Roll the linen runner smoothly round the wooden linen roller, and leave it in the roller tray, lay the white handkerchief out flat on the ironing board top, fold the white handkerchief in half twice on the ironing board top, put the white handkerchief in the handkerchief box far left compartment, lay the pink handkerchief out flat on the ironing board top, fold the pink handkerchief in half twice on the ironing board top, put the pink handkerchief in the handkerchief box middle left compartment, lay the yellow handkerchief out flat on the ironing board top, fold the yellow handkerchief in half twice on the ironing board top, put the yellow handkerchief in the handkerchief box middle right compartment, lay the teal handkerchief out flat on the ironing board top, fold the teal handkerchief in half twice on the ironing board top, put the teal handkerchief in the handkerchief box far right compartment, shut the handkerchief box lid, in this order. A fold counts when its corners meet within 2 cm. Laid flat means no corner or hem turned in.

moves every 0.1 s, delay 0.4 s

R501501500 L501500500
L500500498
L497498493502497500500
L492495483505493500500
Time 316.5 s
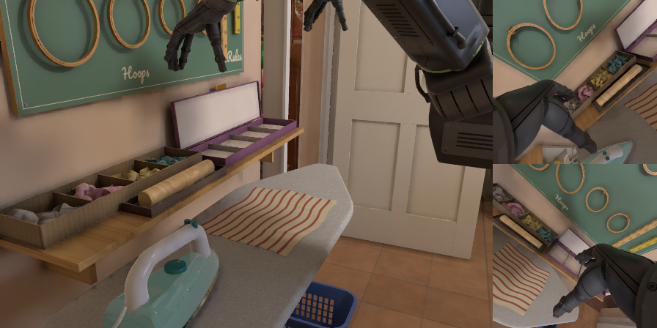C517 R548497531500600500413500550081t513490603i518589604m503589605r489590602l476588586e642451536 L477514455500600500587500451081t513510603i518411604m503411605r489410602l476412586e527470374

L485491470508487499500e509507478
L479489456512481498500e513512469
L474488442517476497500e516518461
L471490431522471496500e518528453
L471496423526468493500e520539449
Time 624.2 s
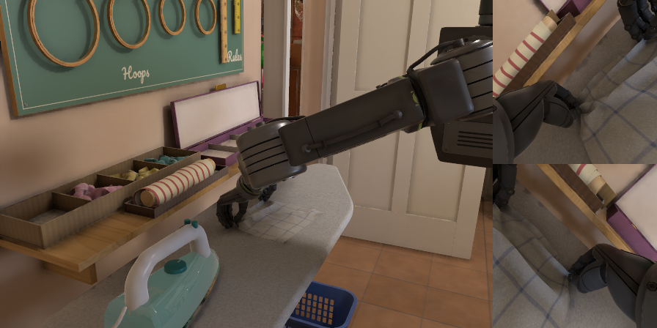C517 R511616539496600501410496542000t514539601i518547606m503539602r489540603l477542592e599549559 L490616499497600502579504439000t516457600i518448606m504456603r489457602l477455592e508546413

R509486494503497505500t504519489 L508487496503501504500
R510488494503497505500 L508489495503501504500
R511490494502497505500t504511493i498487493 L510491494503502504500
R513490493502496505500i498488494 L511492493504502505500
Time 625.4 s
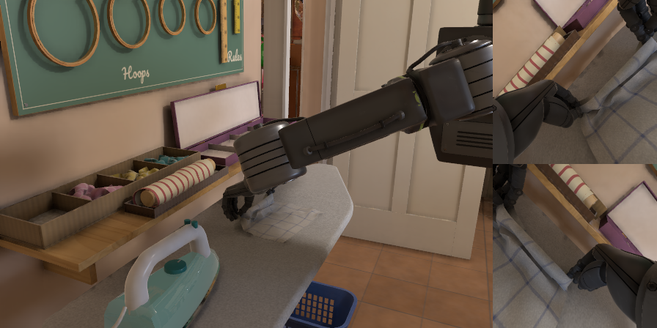C517 R514611537489599505408488538000t511550597i518538604m503541603r489538603l476540592e605549562 L493610498491599507577511438000t516457600i518448606m504457603r489457602l477456592e508545408

R516492490502497505500 L511495492503502504500
R519490487502497506500m502495497 L515494490504502505500
R519490487502496506500 L516494490505502505500
R520490487501496506500 L516494490505502505500
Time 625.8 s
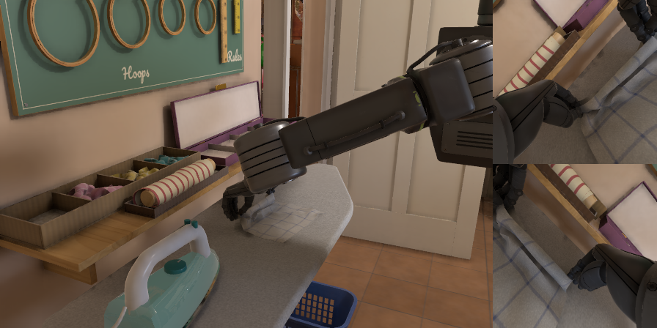C517 R515610537488599505408487538000t511550598i517537604m502540604r489538603l476540592e605549562 L493610497491599507577512438000t516457600i518448606m504457603r489457602l477456592e508545408

R519491488502496506500 L515494491505503505500
R519490488502496507500e517498506 L515493491505503506500e501501487
R515493491 L512495492t501483490
L508497495
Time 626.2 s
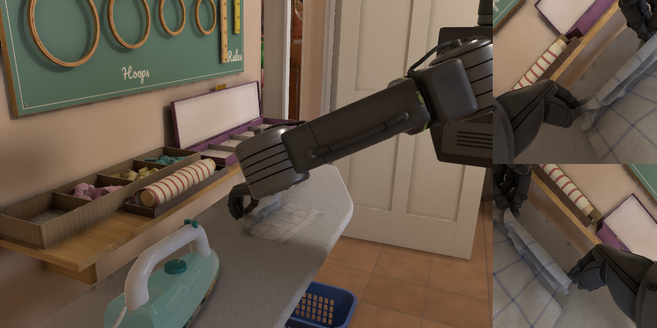C517 R520607533482598507408481534000t511550598i517537604m503541604r489538603l476540592e609549563 L497608495486598512575518437000t516457600i518448606m504457603r489457602l477456592e508546404

R505499498500499501500 Lm500503499
R502500499
Li498522492
L501500499t500482489i498522491
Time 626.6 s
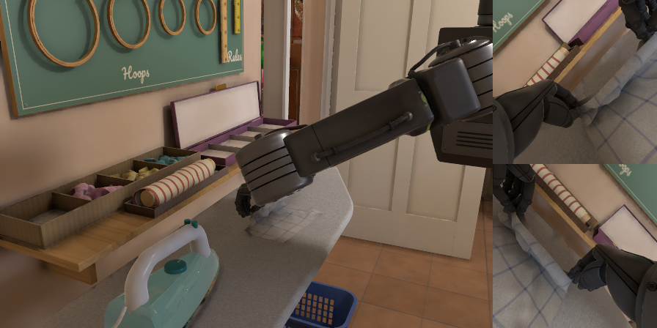C517 R525604530476597508408474530000t511550598i517537604m503541604r489538603l476540592e615549565 L501605493481597517572525436000t516457600i518448606m504457603r489457602l477456592e509547400

Lm500502499r500501500
Li491516493m500503499l499501500
hold
Li493517492l500501500
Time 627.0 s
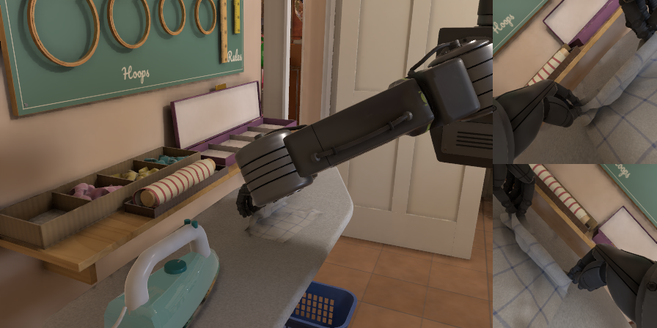C517 R525604530475597508408474530000t511550598i517537604m503541604r489538603l476540592e615549565 L502605492481597517572526436000t516456600i524450606m504458602r489457602l477456592e509547399

Li500521491
Lm501505498r500501500
hold
hold
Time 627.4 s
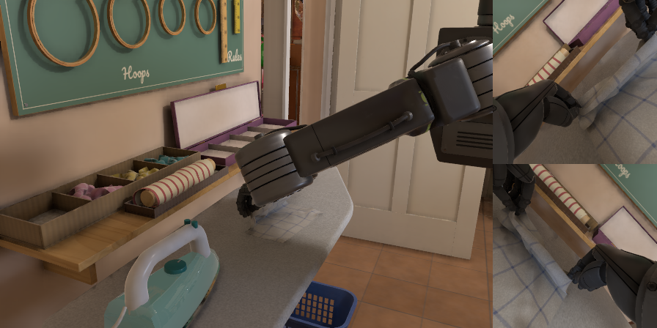C517 R525604530475597508408474530000t511550597i517537604m503541604r489538603l476540592e615549565 L502605492481597517572526436000t513454599i516449606m503457603r489458602l477456592e509547399

Li499521491
hold
hold
Lt502484491l500501500
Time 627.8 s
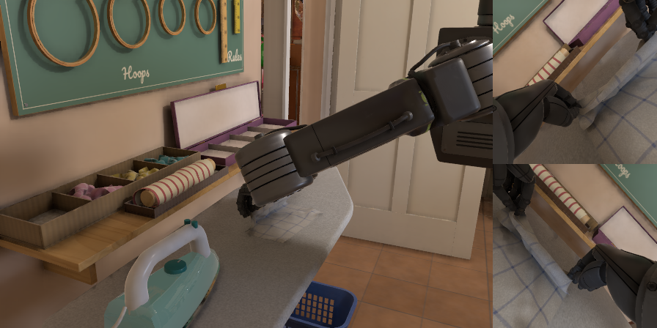C517 R525604530475597508408474530000t511550597i517537604m503541604r489538603l476540592e615549565 L502605492481597517572526436000t513454599i517450606m503457603r489459602l477457592e509547399

hold
R504502498500499501500 L503501498501500501500
R511503495501499503500 L507503495502501503500t502484490m500506497
R517505491502498506500 L512504492504502504500i497522490
R521507489502497507500 L515506490505503505500r500501500
R522508489502497508500 L516506489505504505500
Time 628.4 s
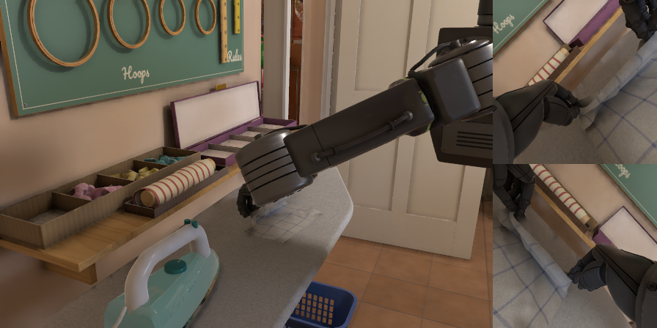C517 R525604530475597508408474530000t511550597i517537604m503541604r489538603l476540592e615549565 L502605492481597517572526436000t514453599i520449607m504456604r489459602l477458592e509547399

R520509490502496507500 L515507490505504506500i498523490
R518510491502497507500 L514507491505503505500
R516510492501497506500 L512507492505503505500
R516509492501497505500 L510507493504503504500
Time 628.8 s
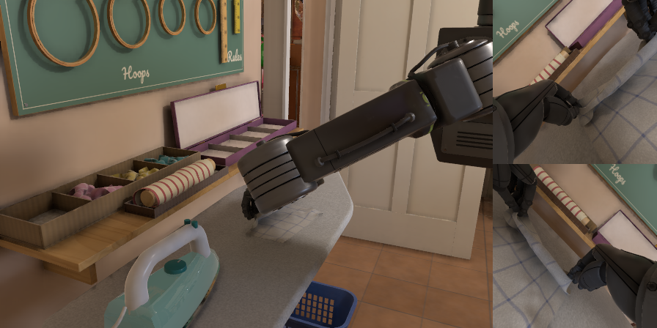C517 R530605527470595509409468527000t511550597i517537604m503541604r489538603l476540592e619551565 L505606490477595521570531435000t513453599i518449607m503456604r489460602l477458592e510549397

R515509492501497504500 L509506493504503503500
R514509492501497504500 L508507494503502503500
R513511492501497504500 L507507495503502503500
R512511492501498504500 L507508496503502503500
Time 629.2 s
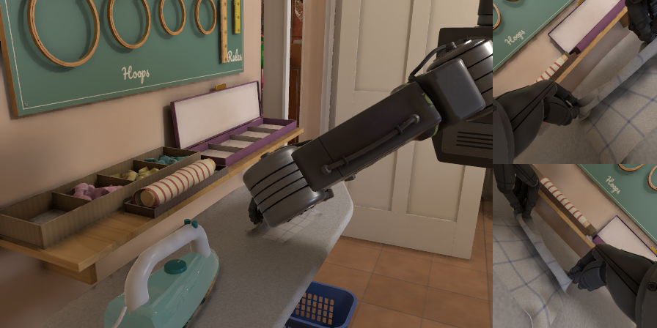C517 R535608525463592509411462523000t511550597i517537604m503541604r489538603l476540592e625553565 L508608488473592527566538435000t514453599i519449607m503457604r489460602l477458592e512552393

R511511494501498504500e507504498 L506509496503502503500e503504497
R509509495501498504500 L504508497503502503500
hold
hold
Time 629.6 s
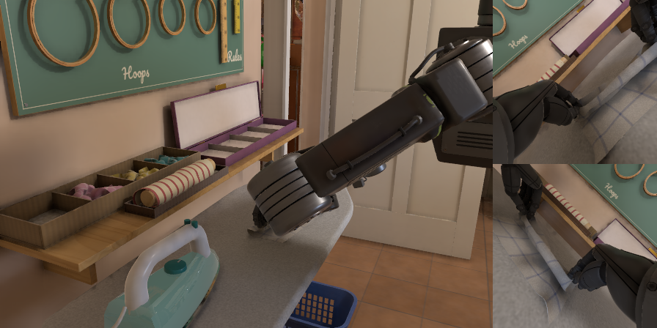C517 R538610522459591509412458520000t511550597i517538604m503541604r489538603l476540592e629555564 L511610486471591531563542434000t514453599i519449607m503457604r489460602l477458592e514554391

R502502499 L501502499
hold
hold
hold
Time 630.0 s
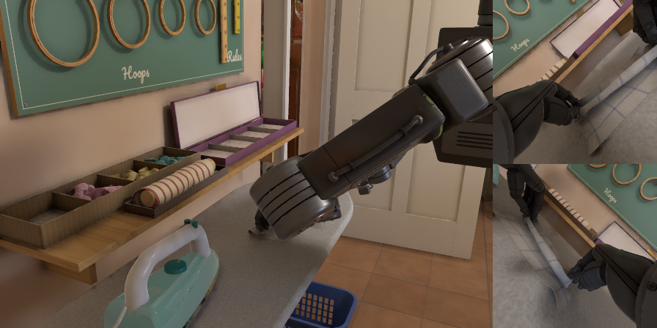C517 R541613521455589509413454518000t512550597i517538604m503541604r489538603l476540592e630557563 L512612486469589534560546434000t514453599i519449607m503457604r489460602l477458592e515555390

R498499502i498486492 L497499501
R495498504 L494498503i497522490
R495498504t503505497i499492495m501497498r500503500l500503500 L493497503t502491495i497518493m501503498r500498500l499498500
Rt502491504i500502500m500503500r500507500l500506500 Lt500505502i498509497m501499500r500494500l499495500
Rt501481507i501510502m500507502r500506499l500509500 Lt499515505i499503498m501496501r500492500l499494500
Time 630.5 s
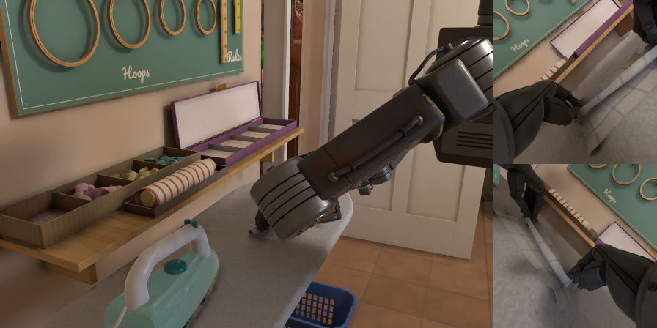C517 R541613521455589509413454518000t512550597i517538604m503541604r489538603l476540592e631557563 L512612486469589534560546434000t514453599i519449607m503457604r489460602l477458592e515555390

Rt501480507i501511502m500507502r500508500 Lt499517505m501495501r500493500l500494500
Ri500512502m500508502l500505500 L500500499t498519506m500494502
Ri500512503m500506502l500503500 Lt498514503i499503499
Ri500509503 Lt500503501i499500500m500499500
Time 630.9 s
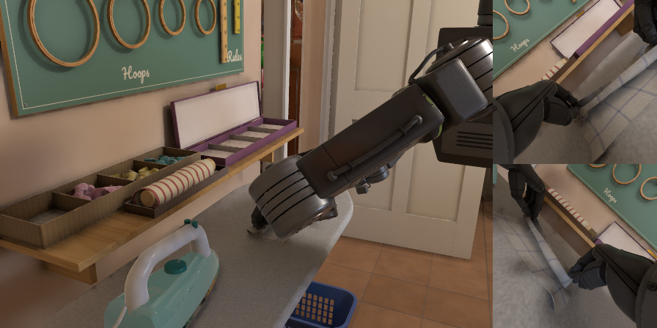C517 R539612522455589509413454518000t512549598i518539603m503542604r489543602l477545592e630556563 L510611487469589534560546434000t514455600i519448607m503456604r489455602l476454592e514554390

Rt501480507i500509503m500506502r500503500l500503500 Lt500501500i500497501m500498500r500497500l500497500
R501500500t501480507i500510503m500507502l500503500
L501500499t500500499
Ri500510503 Li500499500
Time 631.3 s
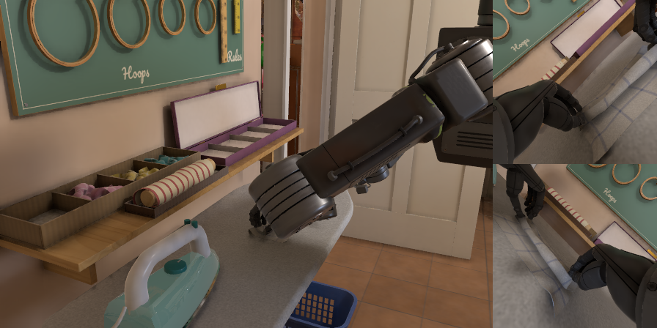C517 R539612522455589509413454518000t512548598i518541603m503544604r489548602l477550592e630556563 L510611487469589534560546434010t512473605i518452605m503450606r489451602l477450592e514554390

hold
L501500500
hold
Rm500505501
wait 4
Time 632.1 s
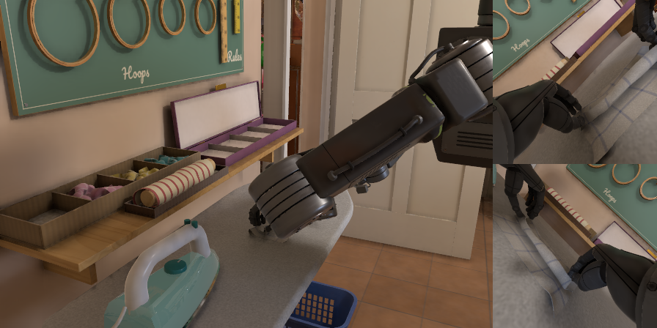C517 R539612522455589509413454518000t511546598i517541602m503547604r489551602l477553592e630556563 L510611487469589534560546434011t512473604i518449606m503449606r489448602l477447592e514554390

hold
hold
Rt500497500i500502500m500502500r500502500l500501500 Lt500503501i500497500m500497500r500497500l500497500
Rt500496500i500503500m500503501r500503500l500503500
R501500499 Lt500502500
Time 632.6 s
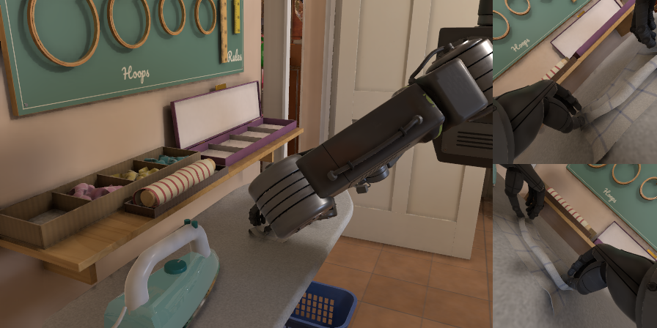C517 R539612522455589509413454518007t512531604i518550605m503551605r489551602l477553592e630556563 L510611487469589534560546434011t512473604i518449606m503449606r489448602l477447592e514554390

hold
Rt500498500i500502500m500502500r500502500l500502500 Lt500501500i500499500r500499500l500499500
Rt500497500i500503500m500503500r500503500l500503500 Lt500503500i500497500m500498500r500497500l500497500
R501499500t500499500i500502500m500502500r500502500l500501500 L501500499t500502500i500498500r500498500l500498500
R501497500t500497500i500503500m500503500r500503500l500503500 L501498499t500503500i500497500m500497500r500497500l500497500
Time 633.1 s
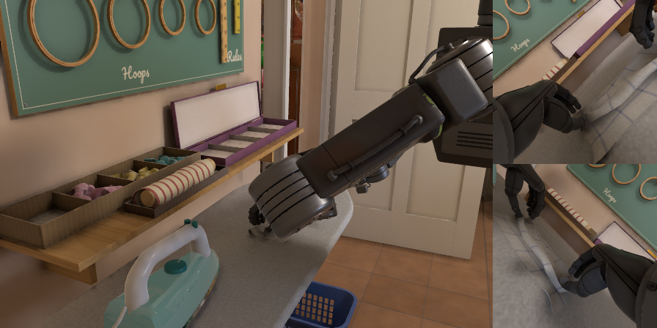C517 R539612522455589509413454518015t512525605i518553606m503553606r489554602l476555592e630556563 L510611487469589534560546434016t512475605i518446606m503446606r489446602l477444592e514554390

R502494501l500502500 L501495497i500499500r500499500
R503491501t500496500i500503500m500503500r500503500l500503500 L500491496t500503500i500497500m500497500r500497500l500497500
R504489502t500498500m500501500r500501500 L500488495i500499500m500499500r500499500
R505486502t500497500i500503500m500503500r500503500l500503500 L500486494t500503500i500497500m500497500r500497500l500497500
R505485503500500499500 L499484494499500500500
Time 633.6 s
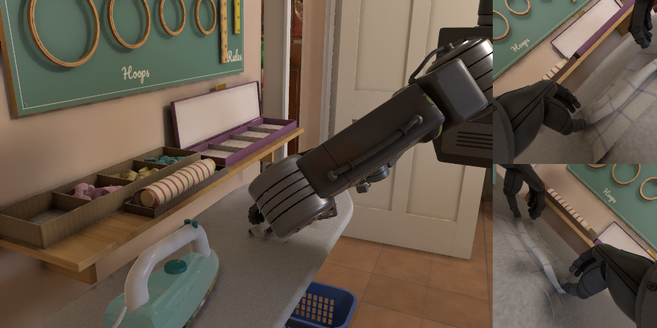C517 R539612522455589509413454518021t512523605i518556606m503556606r489557602l476558592e630556563 L510611487469589534560546434021t512477605i518444606m503444606r489443602l477442592e514554390

R505484507499498496500 L498483493497500497500
R506483511499495492500 L497483492494500495500
R508482517498493489500 L495482491492500492500e490475495
R511481522498493488500 L493482489490500491500
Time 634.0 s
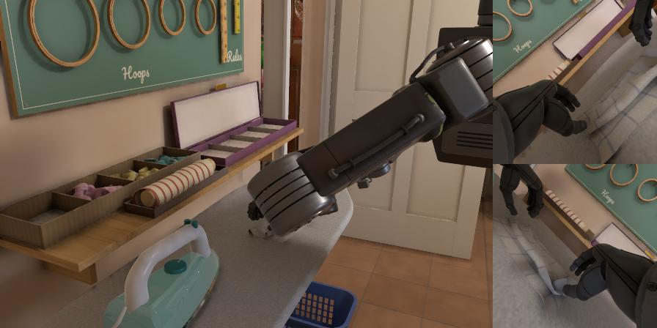C517 R540608523455589509413454518027t512520605i518559606m503559606r489559602l476561592e632554564 L510607486469589534560546434026t512480605i518441606m503441606r489441602l477439592e514553388

R513480527498493487500 L491480487490500491500
R514481529498493488500 L491481486490500492500
R511485522498495491500 L493485489493500494500
hold
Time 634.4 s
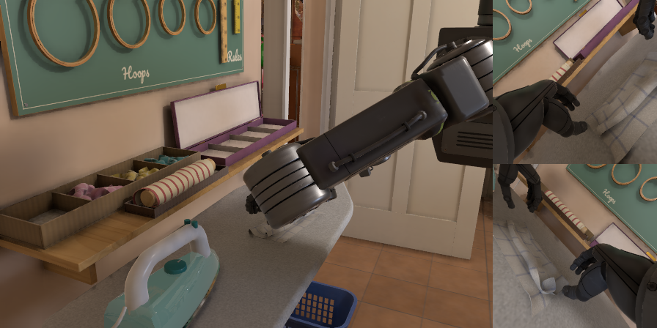C517 R542603526460592507410460515030t512518605i518561606m503561606r489561602l476563592e634548568 L509602483473591530562540432030t512482605i518440606m503439606r489439602l477437592e512548386

hold
hold
hold
hold
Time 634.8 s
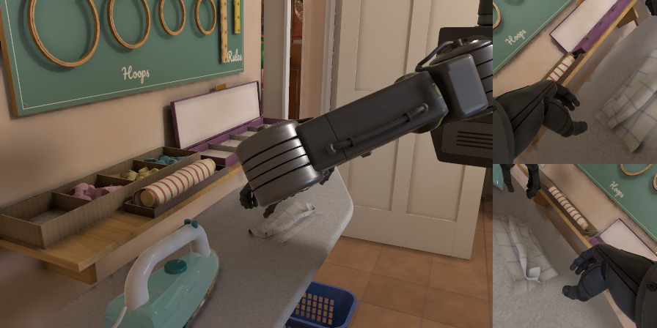C517 R546598534472596503404472509030t512518605i518561606m503561606r489561602l476563592e639537571 L506597479481596520565528429030t512482605i518440606m503439606r489439602l477437592e510539384

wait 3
R501500499
hold
hold
R493502490500500498500t501504499i500498499m500498499r500497500l501498500 L503504507499501499500t501498500i500502500m500502500r500502500l500502500
R485503481500501497500t501510498i500494499m500497499r500495500l501496500e471507500 L505507514497502497500t501496500i500504500m500504500r500503500l500503500
R479505474500501495500t501502500i500498500m500498500 L507510520496503496500t501494499i500503499m500502499r500504500l500504500
R478507473500501495500t501508499i500496500m500498500r500496500l500495500 L507512521496503496500t501486496i500507498m500504498r500505500l500505500
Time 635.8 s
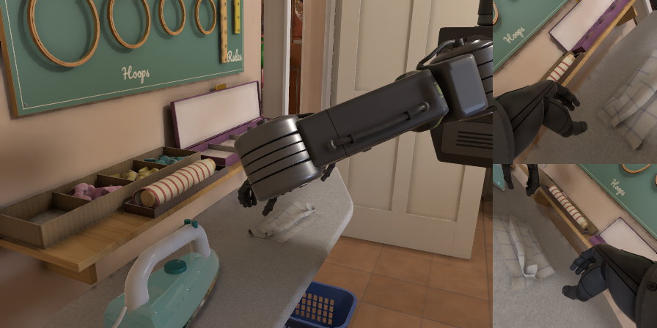C517 R547597535474597502404474509030t512518605i518561606m503561606r489561602l476563592e640535572 L506596479482597519565526429030t512482605i518440606m503439606r489439602l477437592e509538383

R479509474500502494500t500498501i500500501l500499500 L508514521496503497500t500497500i500503500m500504500
R481511476500502494500t500502501i500496500m500495500r500496500l500495500 L509515519496502497500t500495499i500503500m500503500r500505500l500505500e496504527
R482512477500502494500t499501501i500496500 L509516518496502496500t499505502i500498501m500500501r500502500l500502500
R483515479500502494500t500503500i500494500m500495500r500495500l500495500 L508516516496502496500t500500501i500504500m500505500r500504500l500504500
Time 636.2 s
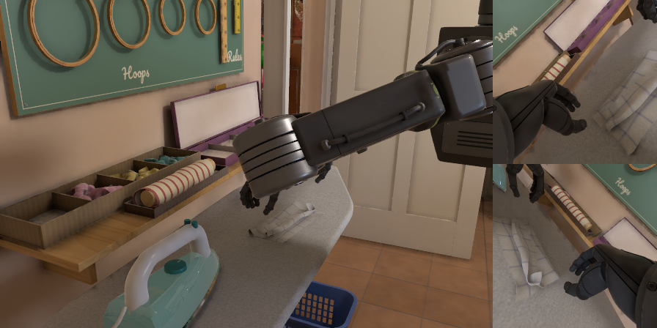C517 R542597530477597501403477509022t513524604i518557605m503559605r489557602l477559592e634537572 L507598483485598516564522427022t513477604i518443605m503442605r489442602l477441592e508539387

R485517481499502495500t500504500m500495500 L507517513496503496500t500500501
R488518483499501495500t500507498i500497499m500498499 L506517510496503497500t500497500
R492520485t501517494i500492497m500496498 L506518507497502498500t501492498i500503499m500502499
R494522487500500498500t500502499i500498499m500499500 L506520506t500499500i500501500m500501500
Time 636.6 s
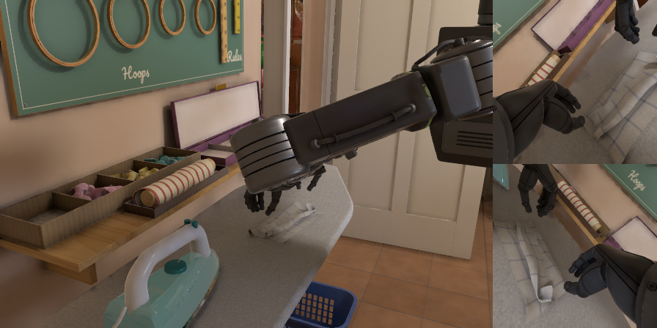C517 R536601523484599502402483511015t513526605i518553605m503554605r489553602l477554592e622541570 L509602489489599512563516424015t513473604i518446605m503445605r489447602l477445592e507540395

R495525488t501507498i500495499m500497500 L505522505t500494498i500503499m500502499
R496527490t502512495i499492497m500496499e489514490 L504523504t501487495i499507498m500504499
R497520493t502516493i499491496m501495498 L503518502t499500500i500499500m500501500
R499513496t499491503i500504501m500502501 L502511500500500500500t500496499i500502500m500501500
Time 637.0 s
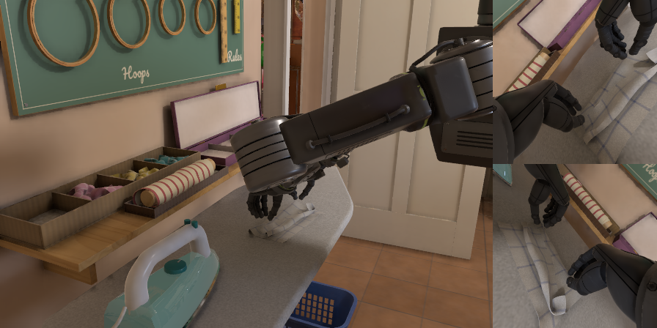C517 R533606518489599501401489513000t513537602i518547604m503550604r489550602l477552592e614545566 L511607492493599509562511422006t513469604i518451605m503450605r489450602l477448592e507542400

Lt499508503i500497501m500497501
Li500498501
hold
L501500500t500503501
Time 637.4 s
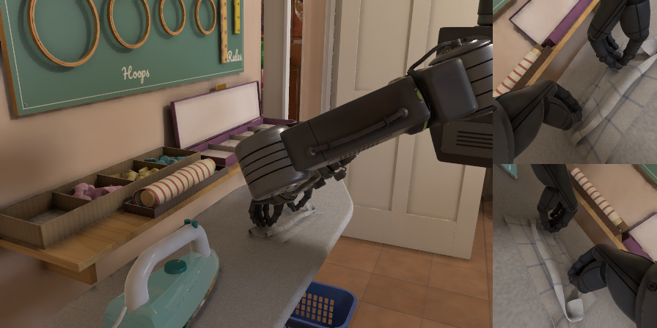C517 R531614515489599501401489513000t512540601i517546604m504546603r489550602l477552592e610550564 L512614493493599508562511422000t513464602i517453604m503453604r489450602l477448592e508546403

hold
hold
hold
L501501500
R501501500
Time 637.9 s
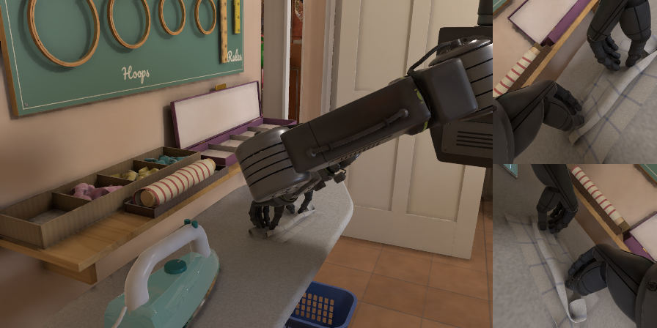C517 R531614515489599501401489513008t512529604i518549605m503550605r489550602l477552592e610550563 L512614493493599508562510422008t512471605i517451605m503450605r489450602l477448592e509547403

R503502499 L502502498
R506502498 L505502496
R510502496 L508502494
R512502495 L510502492
R513502495 L511502492
R514502495 L512502491
R514502494 L512502492
R514501495 L512502492
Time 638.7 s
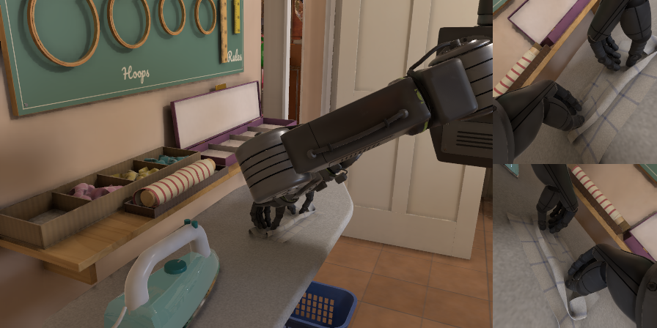C517 R532615515489599501401489513008t512529604i518549605m503550605r489550602l477552592e611551563 L513614493493599508562510422008t512471605i517451605m503450605r489450602l477448592e509547403

R513501495 L512502492
R514502495 L512502491
R513502495 L512502491
R514502494 L512502491
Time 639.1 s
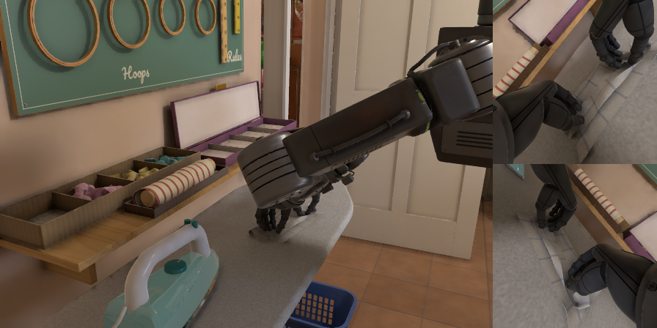C517 R536615513489599501401489513008t512529604i518549605m503550605r489550602l477552592e613551563 L516615490493599508562511422008t512471605i517451605m503450605r489450602l477448592e510548401

R513501495 L511502491
R514502495 L512502492t500503500
R512502495 L510503493
L508502495t500504501
